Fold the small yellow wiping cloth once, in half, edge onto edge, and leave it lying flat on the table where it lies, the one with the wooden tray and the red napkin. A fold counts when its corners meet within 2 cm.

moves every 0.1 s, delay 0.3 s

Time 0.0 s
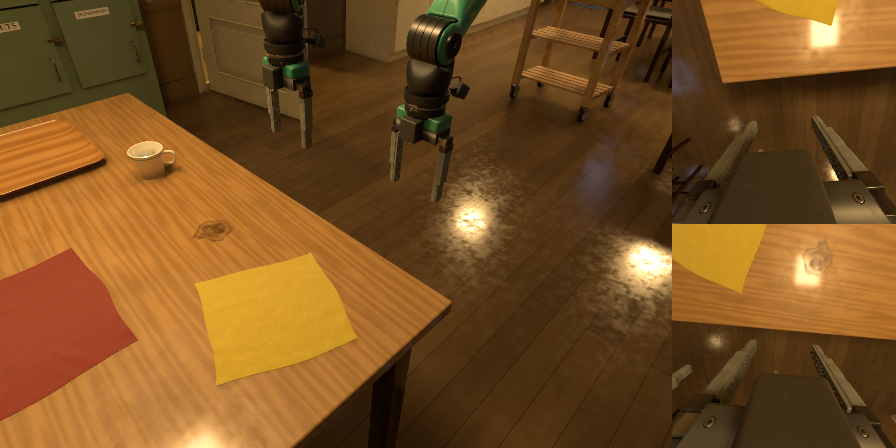C538 R478598441500600500431500572080e489494483 L535609414500600500431500572080e564503443

hold
B500496501
B501485504
B502470508
B504456512
B505446515
B505440516
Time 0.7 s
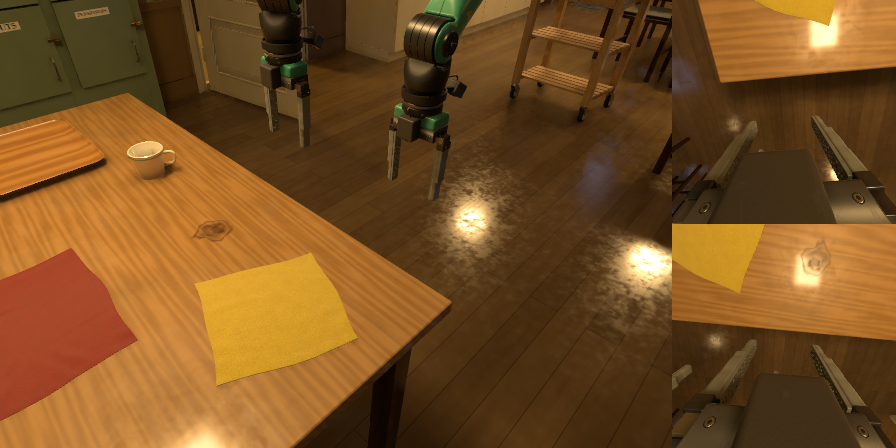C538 R476598443500600500430500572080e488494485 L533609416500600500430500572080e563503445

B505439516
B504443515
B504451513
B503462511
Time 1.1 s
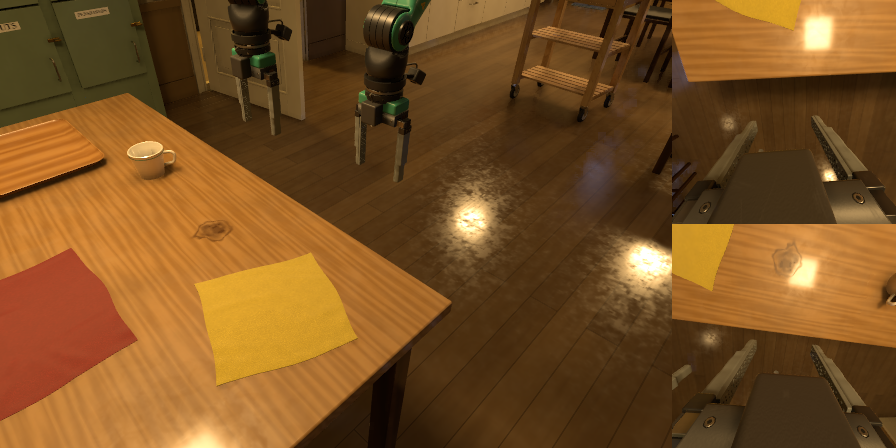C538 R460598456500600500427500568080e472494497 L518609432500600500427500568080e548503460

B502476507
hold
hold
hold
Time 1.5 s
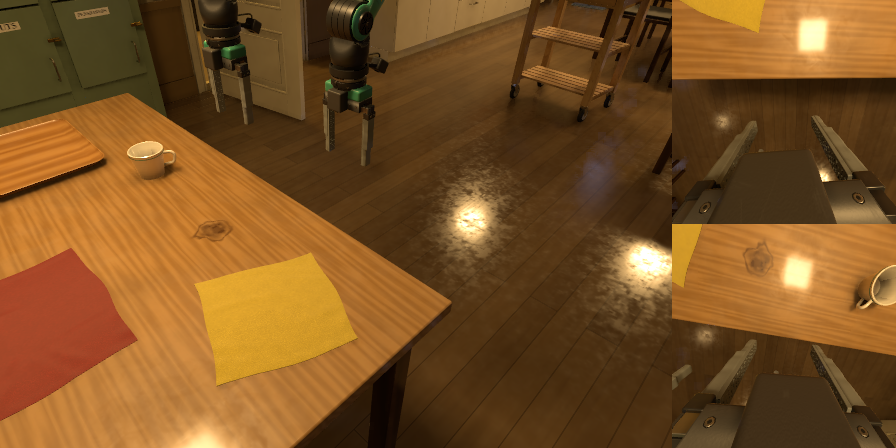C538 R446598467500600500425500566080e455494509 L504609444500600500425500566080e533503475

hold
hold
R501500499500499500460 L499499499500500500460
R504497493498497499460 L496496492498499501460
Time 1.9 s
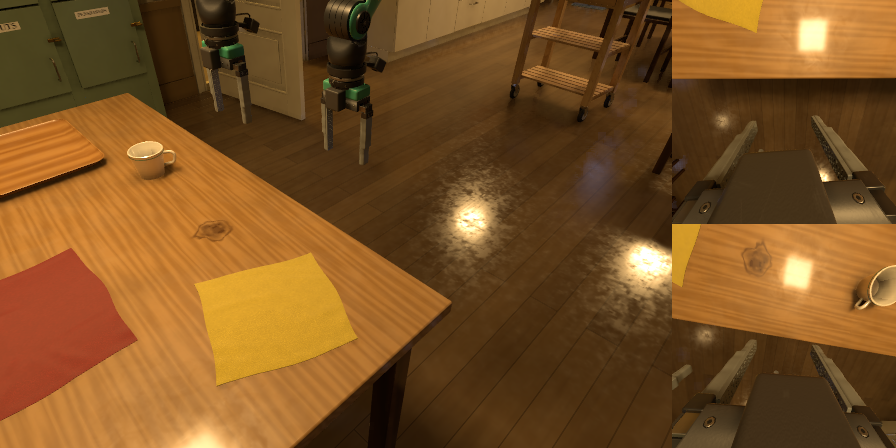C538 R446598467500600500425500566080e453494510 L504609445500600500425500566080e531503476

R507494486496493497460 L491493482496497503460
R512490477493489495460 L486488470494496505460
R515488472491486494468 L483483462492495507461
R518485467489484494500 L482480457491494507500
R519483466489483494500 L483478455491494507500
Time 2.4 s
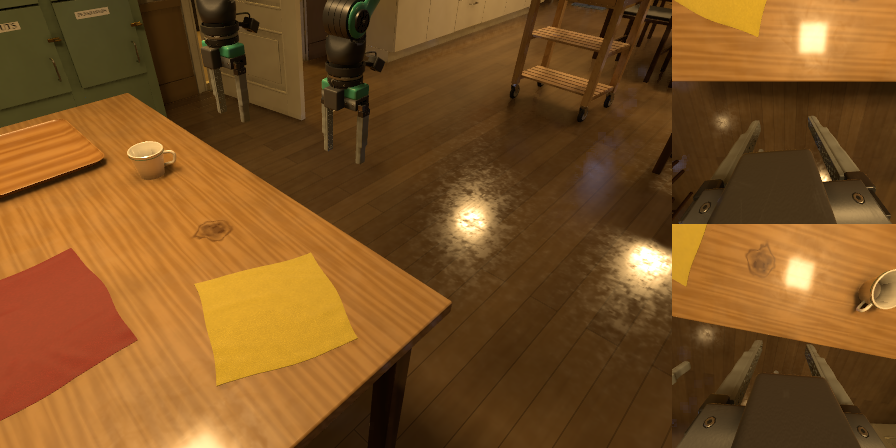C538 R447598465501600498423502563056e453494510 L503608443499600498424500565063e531503476

R520481466488483494500 L485476454490494507500
R520480466487483495500 L487475454490494507500
R520479467487483495500 L489473455490494507500
R520478468487483496500 L491472454490493507500
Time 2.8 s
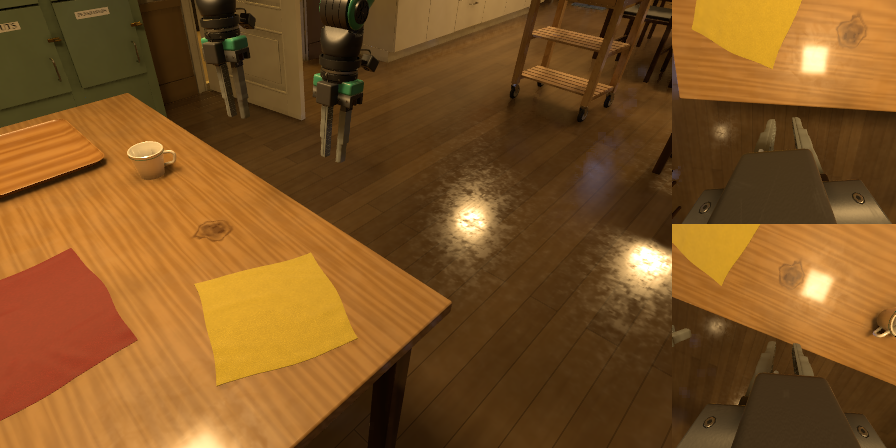C538 R452593455509599488413513548024e454494509 L497602430492599489420500560024e530503475

R519476467486483496500 L493471454490493506500
R520476468486483496500 L495470455489494506500
R520474469485483497500 L497468455489494506500
R520473470485483497500 L499467456489494506500
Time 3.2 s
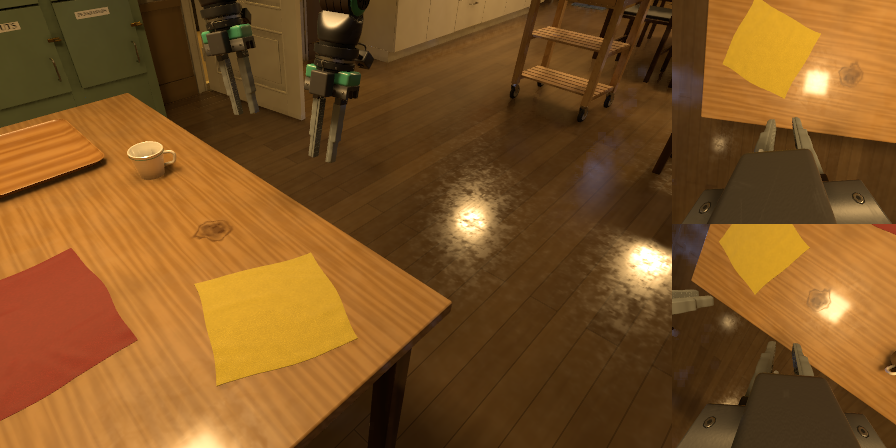C538 R459586444517596477407524528024e454493509 L493594414485596478416499554024e530503473

R520471471484484498500 L501466456489494505500
R520470471484484498500 L503465458489494505500
R520469472483484499500 L505464458489494505500
R520468473483484499500 L507462459489493505500
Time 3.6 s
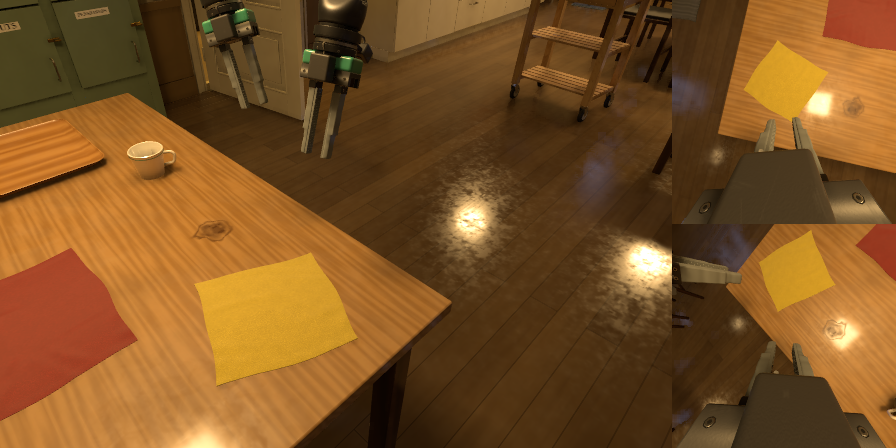C538 R465578434526590466405529505024e455493508 L492583399480592465412499548024e530503471

R520466474482484500500 L508461460489493505500
R520465475482484500500 L510460461488494504500
R520464477482484501500 L512460462488494504500
R520463478482485501500 L513459464488494504500
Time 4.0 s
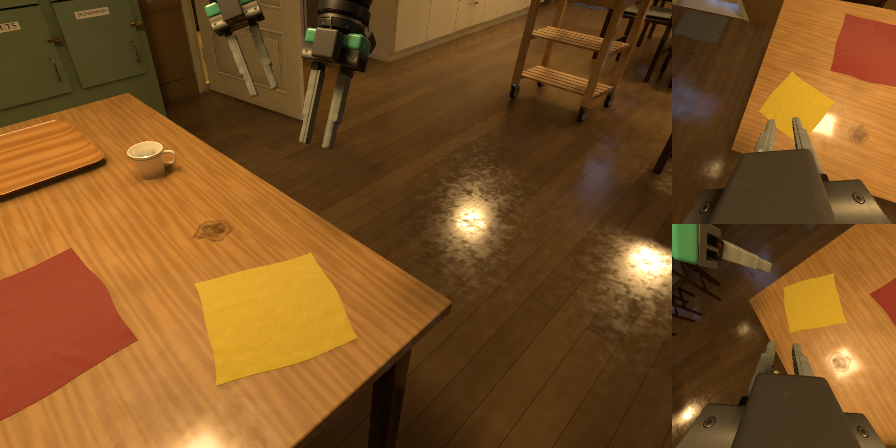C538 R472568424534582455406529482024e455493508 L493572385478585453409499542024e530502469

R519463479481485501500 L515458465488494504500
R519462480481486501500 L516457467489494504500
R519461481480486501500 L518457468489494503500
R518460482480487502500 L519457470489494503500
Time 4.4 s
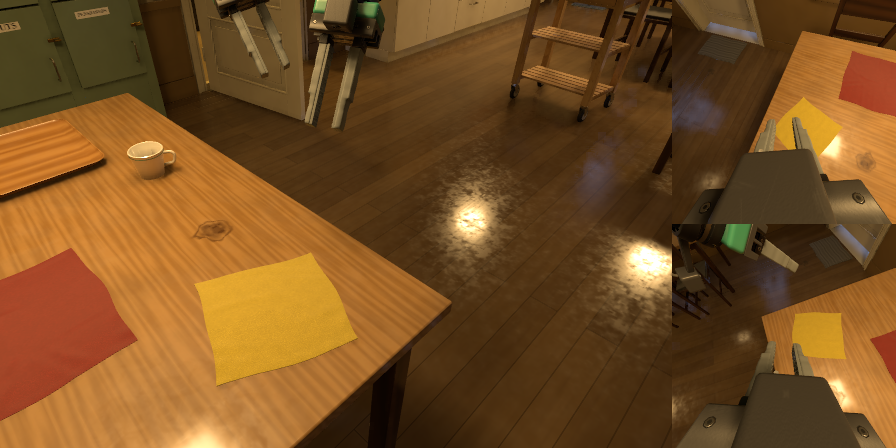C538 R478556416543573446411522460024e456493507 L497558373477577441406500535024e530502467

R516465486482489502500 L518462475489494502500
R513471489486491502500 L515469481491495502500
R508482494491494501500 L510481488
L505490494
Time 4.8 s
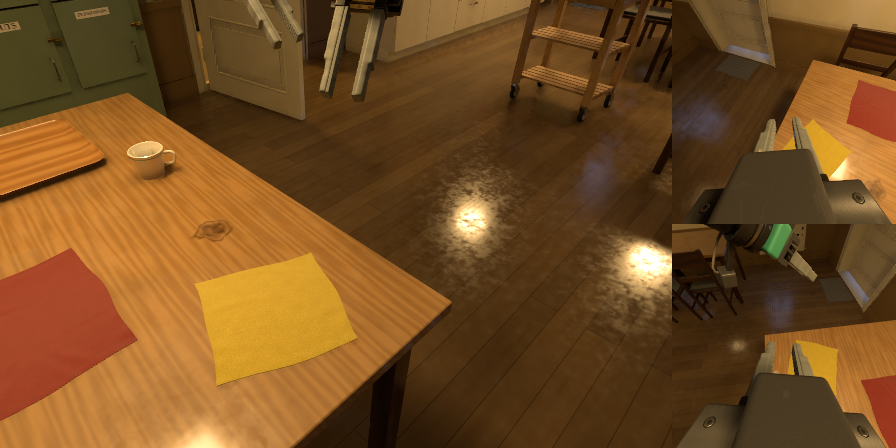C538 R484543410551561439419509442024e456492507 L502544362478568430404500529024e530501464

hold
hold
hold
hold
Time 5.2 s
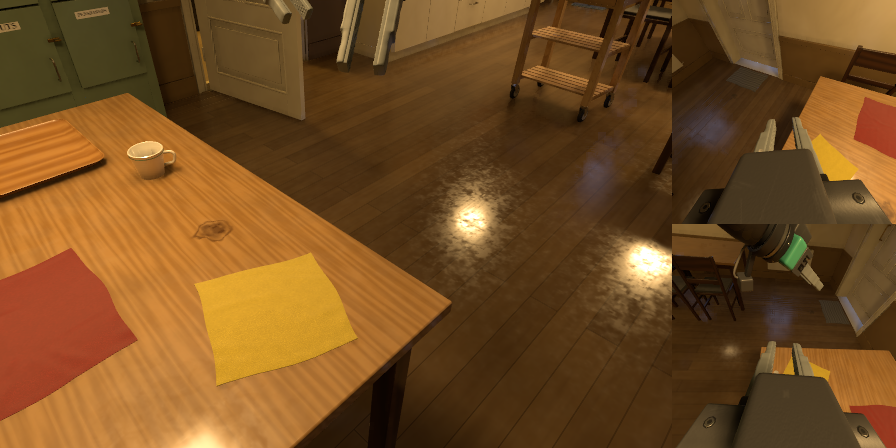C538 R488536407555554436424500435024e457492506 L506536357480562424403500525024e531501463

R500502500 L500502500
R500505500e500505500 L500505500e500505501
R500509500e500509500 L500509500e500509501
R500513500e500515500 L500514501e500514501
R500517500e500518500 L500517500e500518501
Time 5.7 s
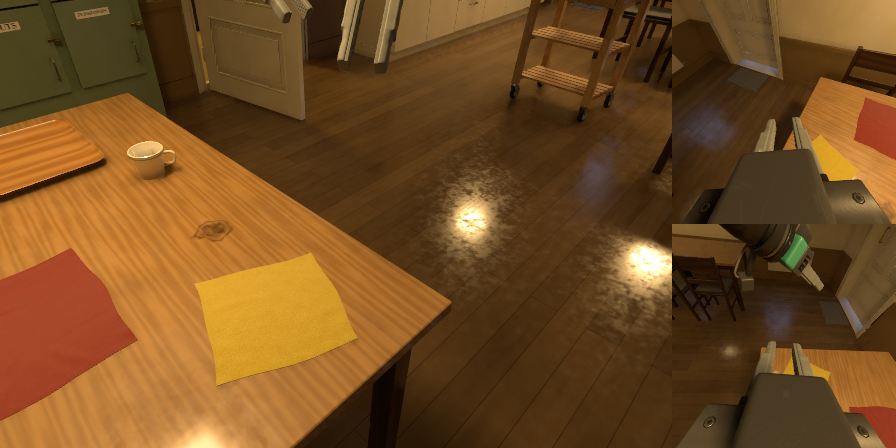C538 R487536407555554436424500435024e457492506 L506536357480562424403500525024e531501463

R500521500e500522500 L500521500e500522500
R500525500e500525500 L500525500e500525500
R500529500e500527500 L500529500e500527501
R500533500e500527499 L500533500e500528501
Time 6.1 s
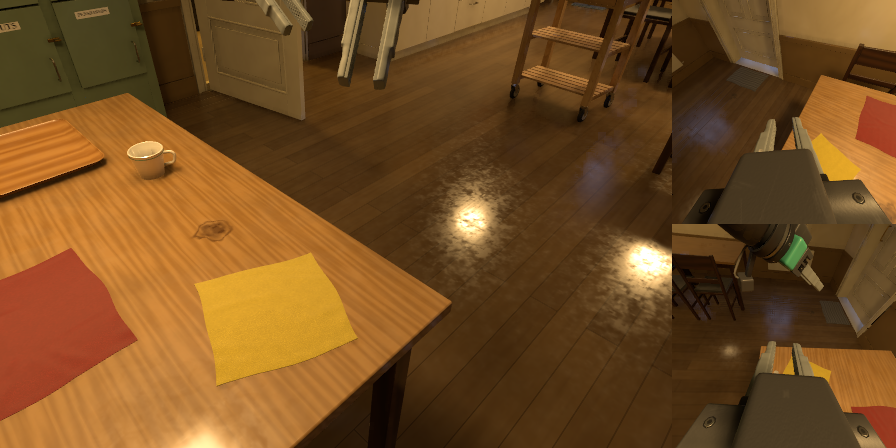C538 R487540407555554436424500435024e457496506 L506541357480562424403500525024e531505463

R500533500e500527499 L500533500e500528501
R500530500e500527500 L500531500e500528501
R500529500e500527500 L500529500e500528501
R500528500e500528500 L500528500e500528500
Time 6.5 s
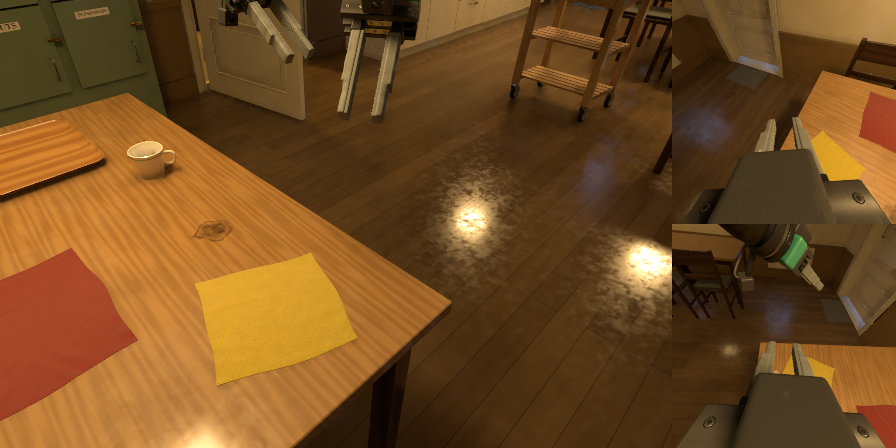C538 R487550407555554436424500435024e457504506 L506550357480562424403500525024e531514463

R500528500e500528500 L500528500e500528500
R500528500e500528500 L500528500e500528500
R500527500e500528500 L500526500e500528500
R500527500e500528500 L500527500e500528500
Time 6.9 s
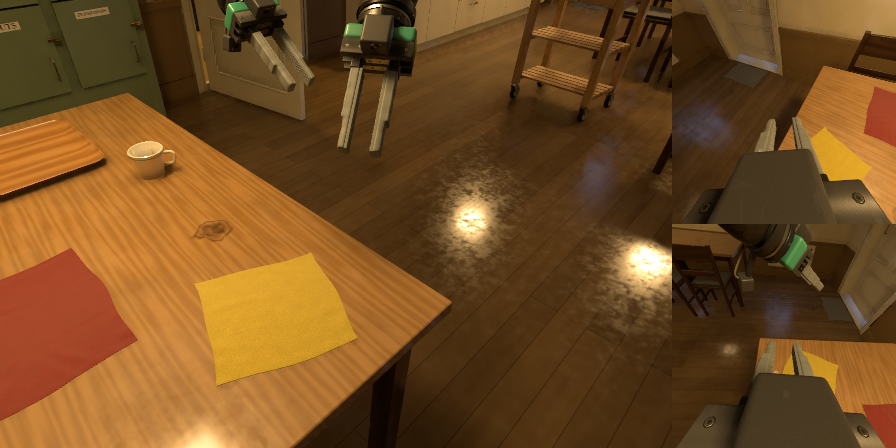C538 R488560407555554436424500435024e457513506 L506560357480562424403500525024e531523463

R500528500e500528500 L500528500e500528500
R500528500e500528500 L500528500e500528500
R500529500e500528500 L500528500e500528500
R500527500e500528500 L500527500e500528500
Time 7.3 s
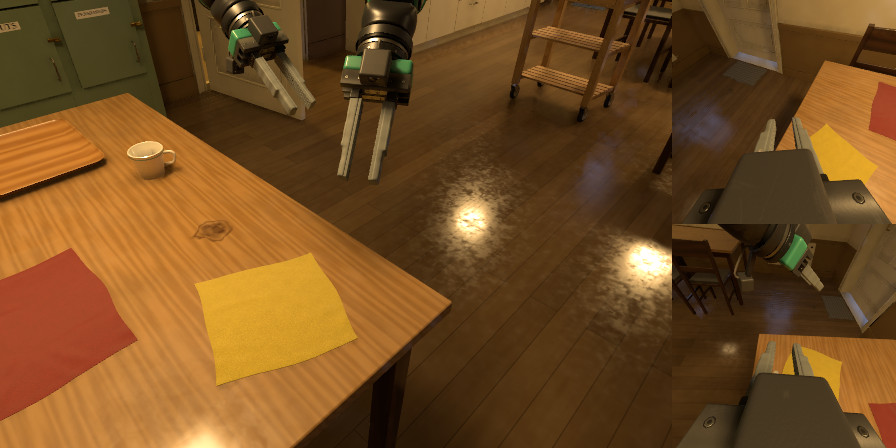C538 R488569407555554436424500435024e457523506 L506569357480562424403500525024e531532463

R500527500e500528500 L500527500e500528500
R500528500e500528500 L500528500e500528500
R500528500e500528500 L500528500e500528500
R500529500e500528500 L500529500e500528500
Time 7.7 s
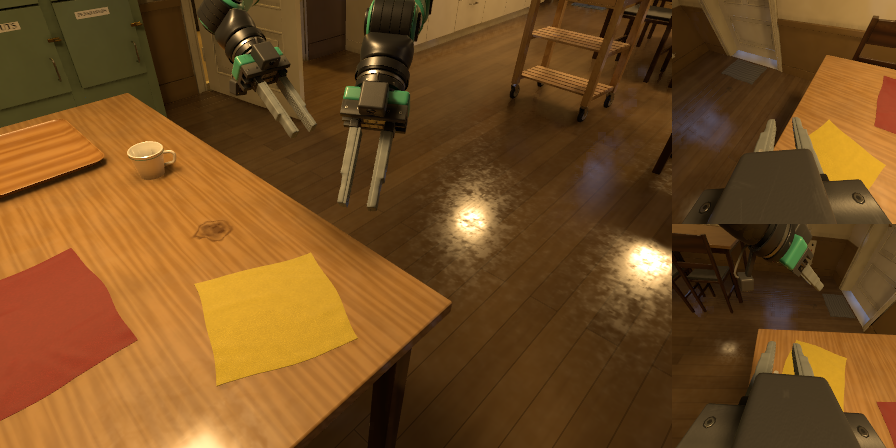C538 R488578407555554436424500435024e457532506 L506579357480562424403500525024e531541463

R500527500e500528500 L500528500e500528500
R500527500e500528500 L500527500e500528500
R500528500e500528500 L500528500e500528500
R500528500e500528500 L500527500e500528500
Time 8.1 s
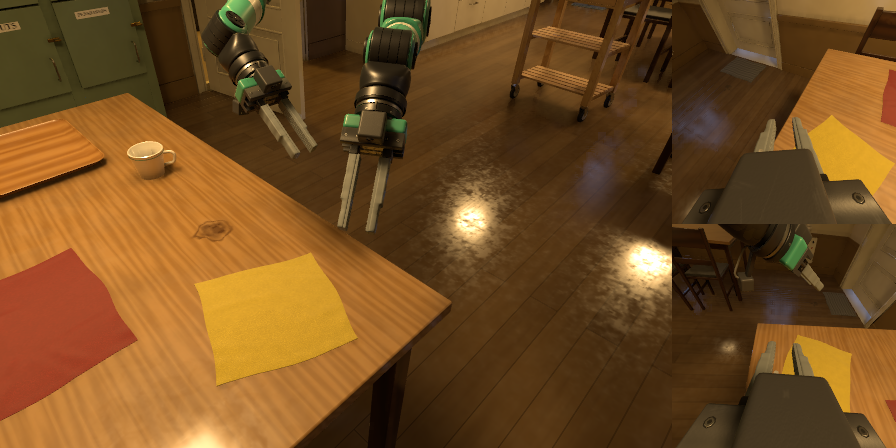C538 R488588407555554436424500435024e457541506 L506588357480562424403500525024e531551463

R500528500e500528500 L500528500e500528500
R500528500e500528500 L500528500e500528500
R500527500e500528500 L500527500e500528500
R500527500e500528500 L500527500e500528500
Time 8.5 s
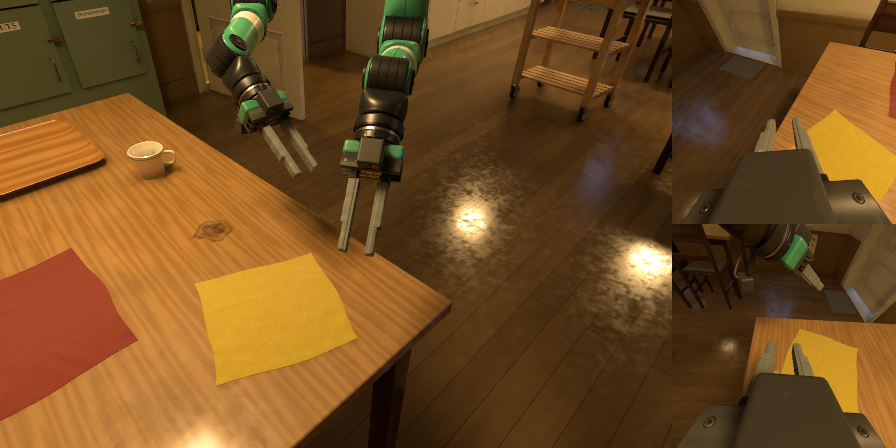C538 R488596407555554436424500435024e457551506 L506596357480562424403500525024e531560463

R500527500e500528500 L500527500e500528500
R500529500e500528500 L500529500e500528500
R500528500e500528500 L500528500e500528500
R500528500e500528500 L500528500e500528500
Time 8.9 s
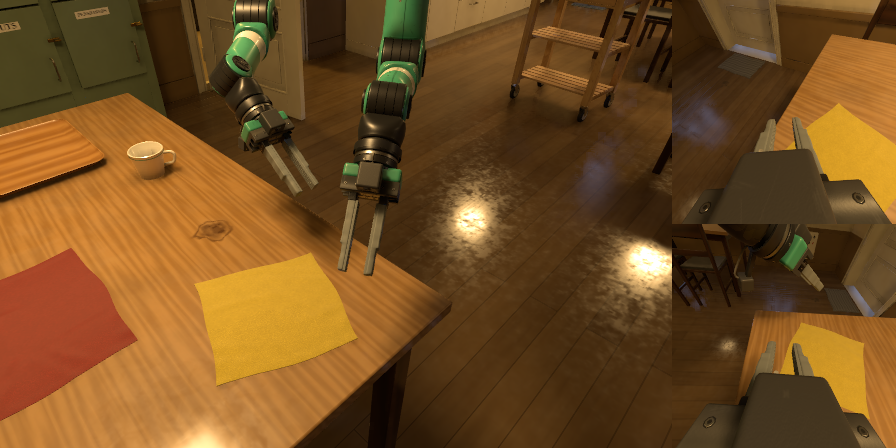C538 R488606407555554436424500435024e457560506 L506606357480562424403500525024e531569463

R500528500e500528500 L500528500e500528500
R500529500e500528500 L500528500e500528500
R500528500e500528500 L500528500e500528500
R500528500e500528500 L500528500e500528500
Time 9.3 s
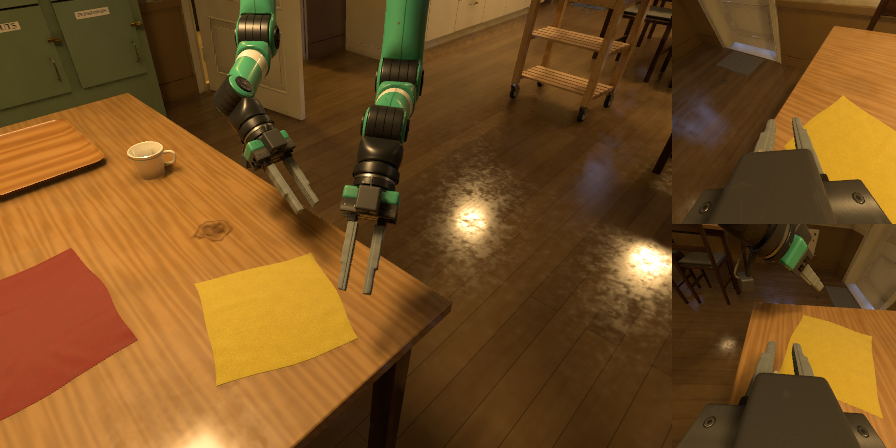C538 R488615407555554436424500435024e457569506 L506615357480562424403500525024e531578463

R500527500e500528500 L500528500e500528500
R500526500e500528501 L500526500e500528500
R500523500e500528501 L500523500e500528500
R500520500e500526501 L500519500e500525500
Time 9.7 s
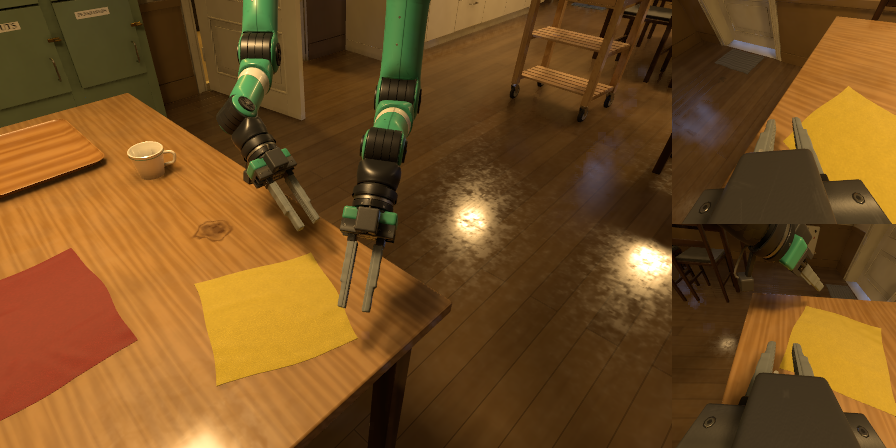C538 R488625407555554436424500435024e457578506 L506625357480562424403500525024e531588463

R500515500e500520501 L500515500e500519500
R500511500e500513501 L500511500e500513500
hold
hold
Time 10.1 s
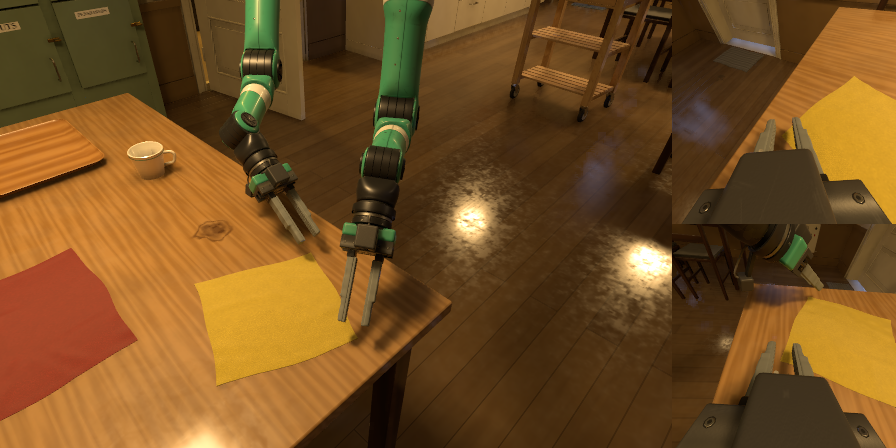C538 R488632407555554436424500435024e457588506 L506632357480562424403500525024e531597463

hold
R501511499503500502500 L500511500503500499500
R501520499505500504500 L500521500506500498500
R501524499506500504500 L500524501506500498500
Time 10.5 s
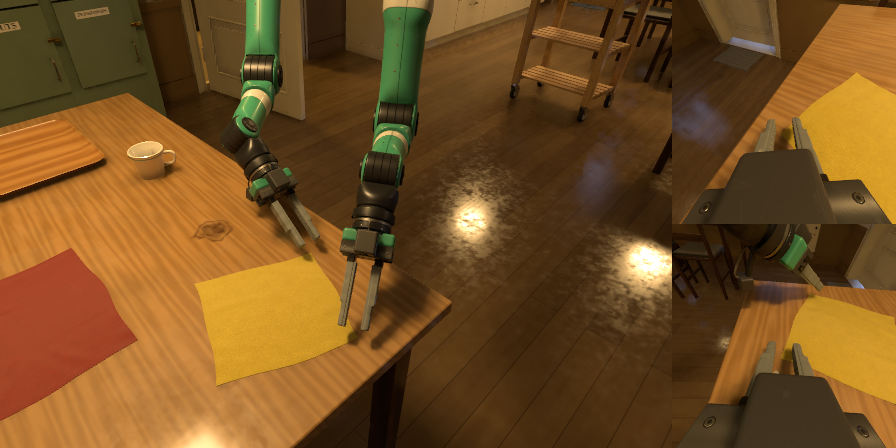C538 R488634407555554436424500435024e457591506 L506634357480562424403500525024e531600463

R499520501504500503500 L500520502505500499500
R498513502 L500513503
R497510503 L500510504
R496510502502501501500 L498510504
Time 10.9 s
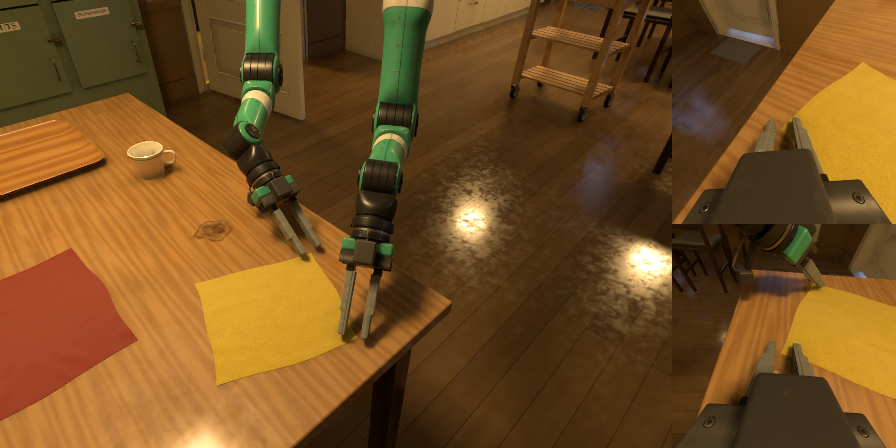C538 R488640406553559439424500435024e457589504 L506640357481566427403500525024e530599461

R495510502502501501495 L497510505502500499494
R494510501 L495510505
R494510501503500501489 L493510506502500499488
R495510502 L494510506
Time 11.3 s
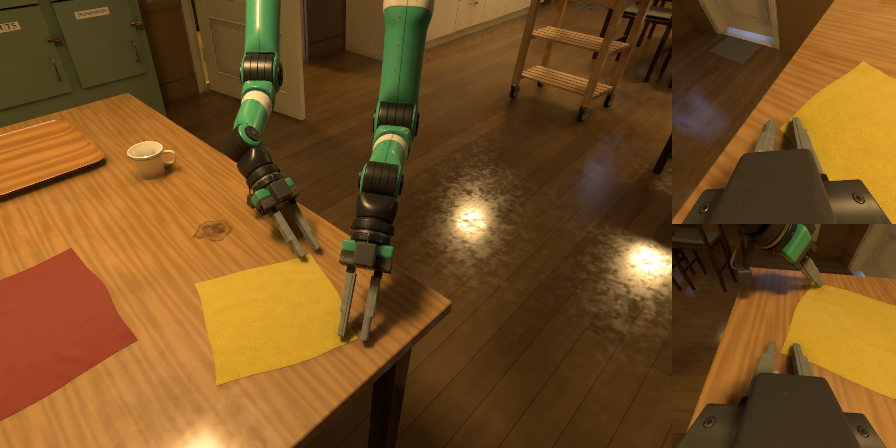C538 R487640406553558438424500435023e457589503 L506640357481566427403499525024e531599462

R496510503503500501496 L496510506502500499496
R495510502 L494510506
R497510504503500501495 L497510506503500499495
L496510506503500499500
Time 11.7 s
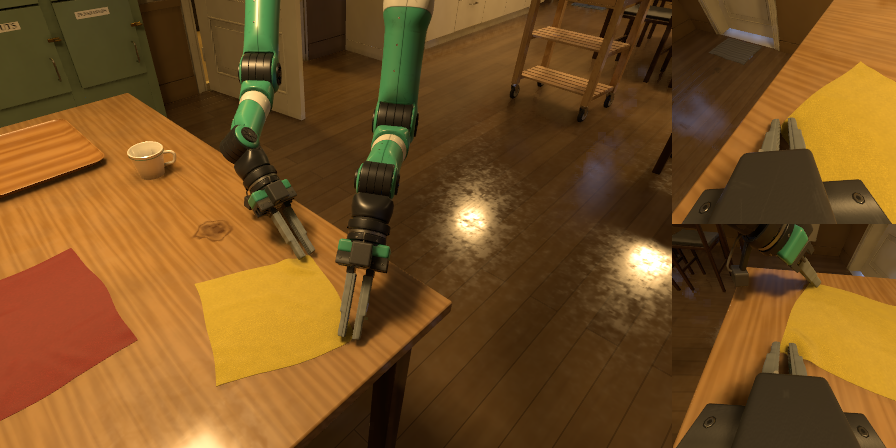C538 R486640404552558438424499435006e456588502 L504640357481566427403499525006e530600462

R498509504 L497509505
R498502502502502501500 L495502503501501500500
R496494499501503501500 L492494501500501500500
R490484496500506500500 L486484499498502501500
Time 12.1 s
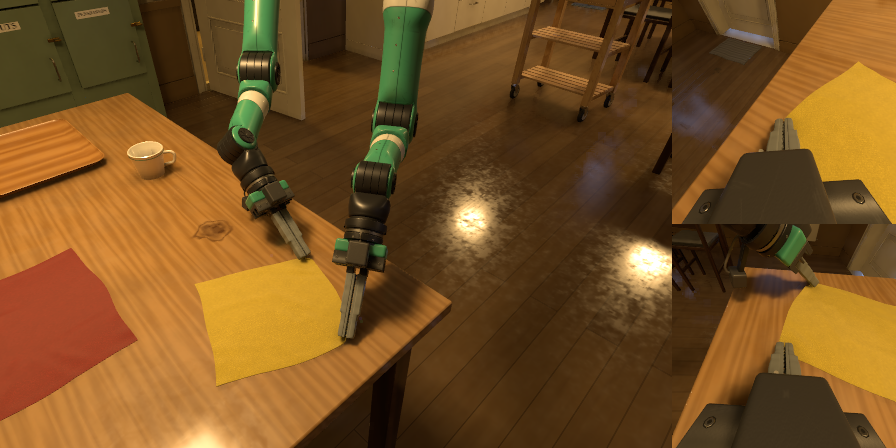C538 R485640404553558438424500435001e456587501 L503640357481566427403500525001e530600462

R485476492498508499500 L483476496495502501500
R487479492498507498500 L486479495
hold
hold
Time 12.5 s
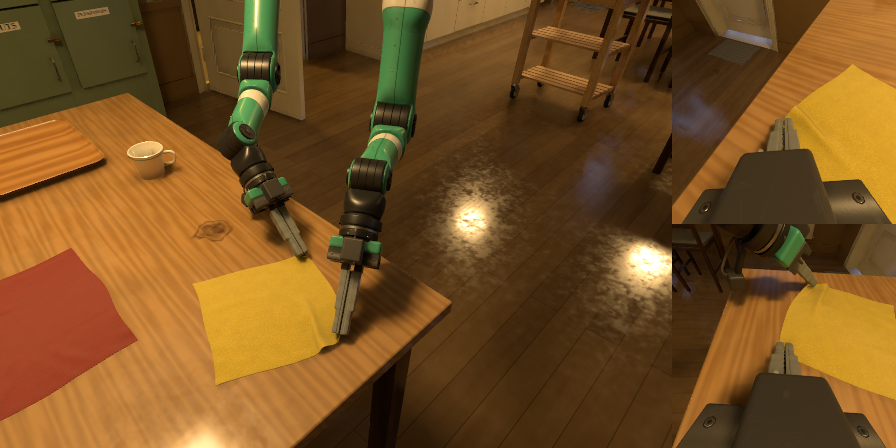C538 R483637403550559436421500438001e456588501 L500638358480565427403500526001e529600461

hold
hold
hold
hold
hold
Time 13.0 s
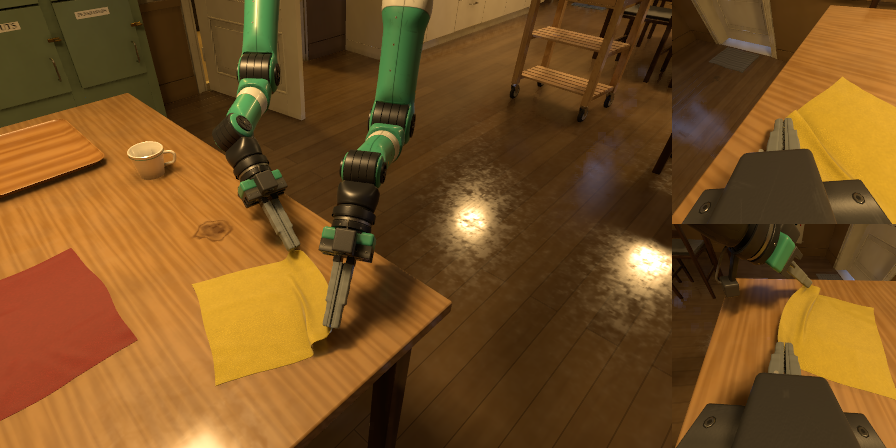C538 R481633402548557433418501442001e455589503 L498633357479562425404500527001e528599461

R501501499 L501501499
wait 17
R486491496499506500500 L487491497497502501500
R472482492497512499500 L474482493495503502500
R459477486497518499500 L462477488494505502500
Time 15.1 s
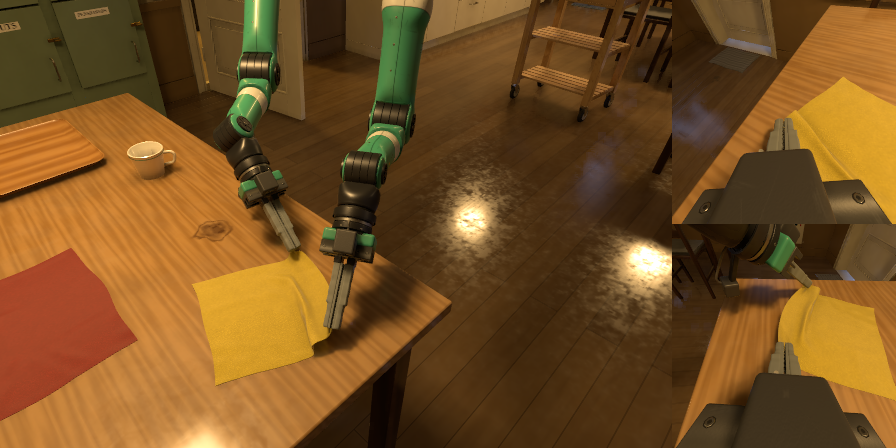C538 R481633402548557433418501442001e455588503 L498634356479562425404500527001e529599461

R454478483497522498500 L457478484494505502500
R453484481497524499500 L455484482495506502500
R453491481498524499500 L454490481496506501500
R454499481499524500500 L455498482498506501500
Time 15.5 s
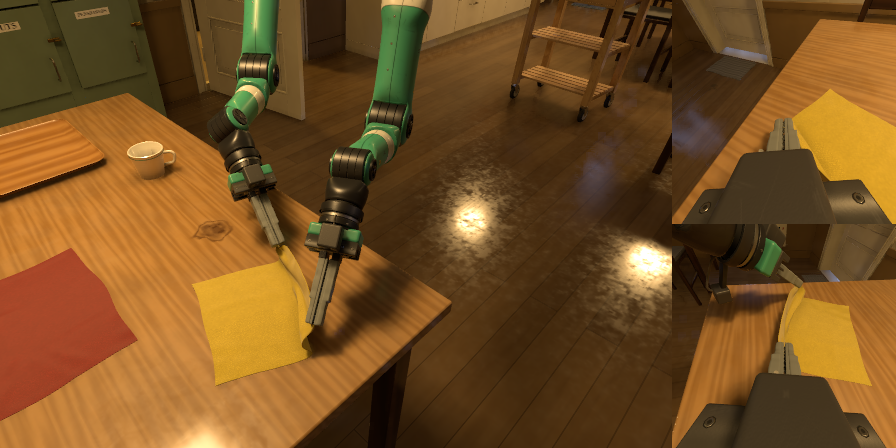C538 R472628399539555426411500454001e455590505 L490628354476558423405500530001e527599459

R455504481500523500500 L457504482500506500500
R459511483501521501500 L461511483502505500500
R463516486502519501500 L465516485503505499500
R469520489502516501500 L471520487504504499500
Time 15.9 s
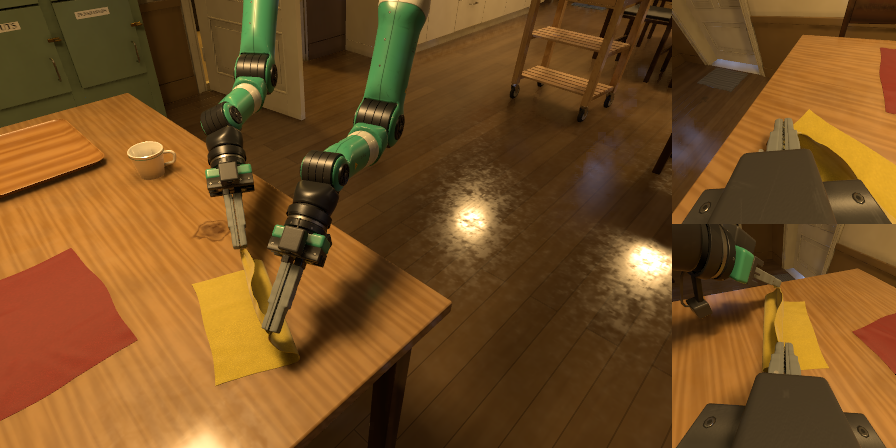C538 R457626393518553417402501479001e453590504 L475625348470555422407500536001e521595452

R474522491503513500500 L475521489504504498500
R479522493503511500500 L481521491504503498500
R483521494503509500500 L485521493504502498500
R488518496 L490518495504501498500
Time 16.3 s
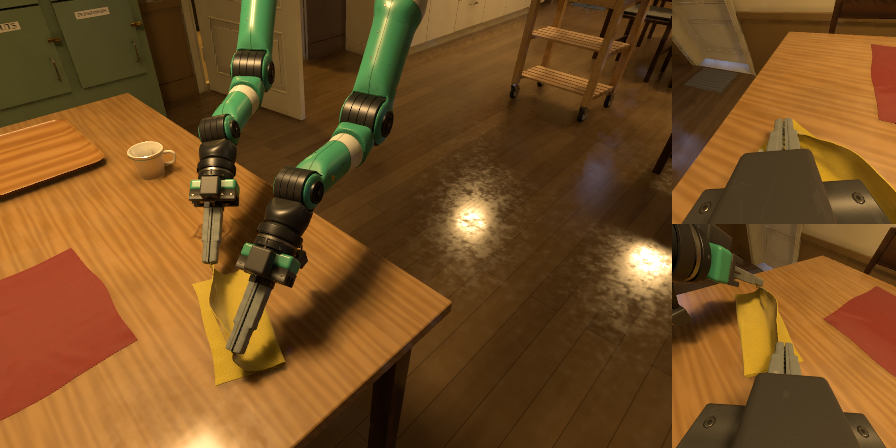C538 R445631388500555416400500500001e453586500 L463631343466558425409500541001e514589443

R493515498502504500500 L494515497
R496510500502502500500 L497510499502501499500
hold
R500502500
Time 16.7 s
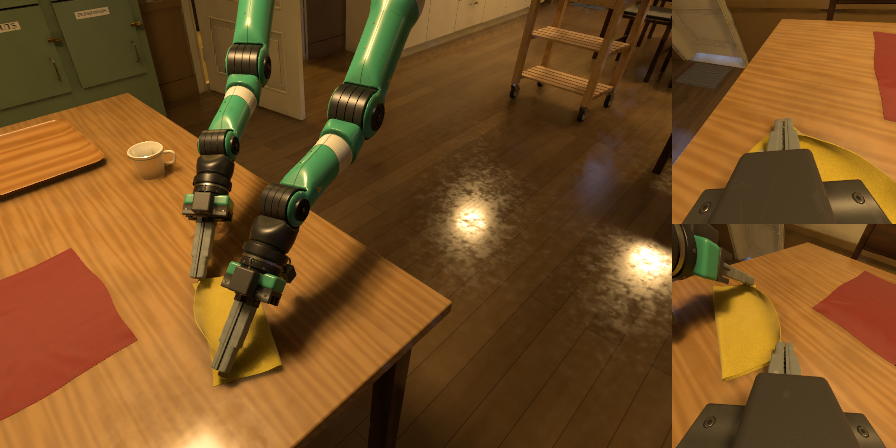C538 R439637386493557418400500509001e452581494 L458637340466561429410500543001e509582436

L500500500
hold
hold
hold
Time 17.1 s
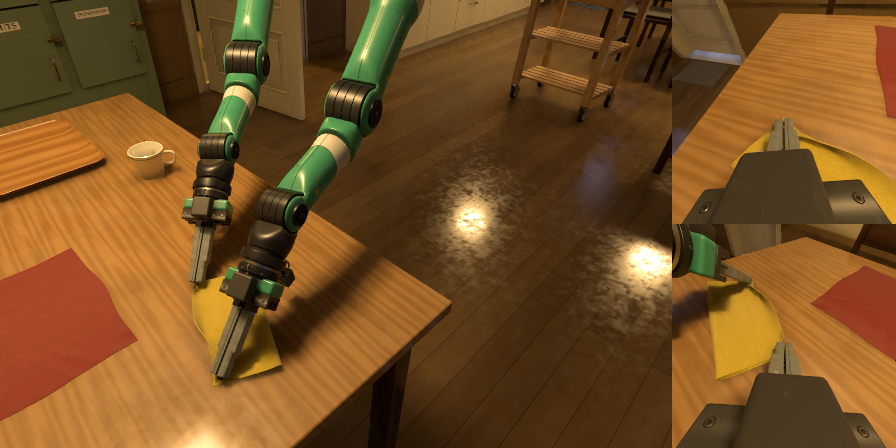C538 R439639386492558419401500510001e451579492 L458639340466562430410500543001e507580434

hold
L500499500
hold
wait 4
R500500500500500500519 L499500500500500500519
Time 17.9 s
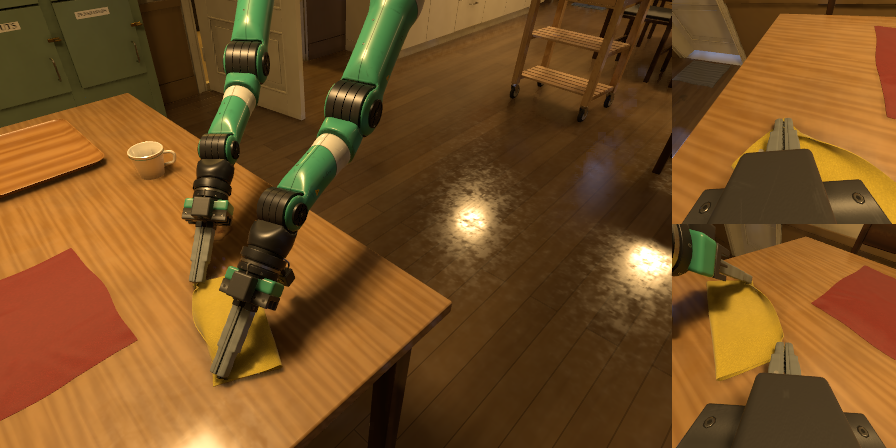C538 R439639386492558419401500510001e452579492 L458639340466563430410500544001e507580434

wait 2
L500500500
hold
R500494502 L501495501
R500487504500500500512 L502487503500500500512
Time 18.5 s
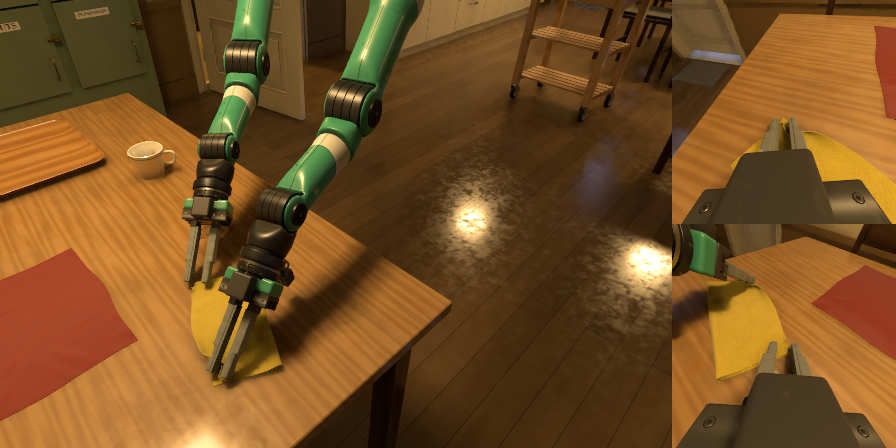C538 R439639386492558419401500510020e452579492 L457639340466563430410500543020e507579434

R501476511 L505476510
R502467519500500500524 L508468518500500500512
R503462529499500500500 L512463527497500501500
R503462538497500500509 L516462535493500504505
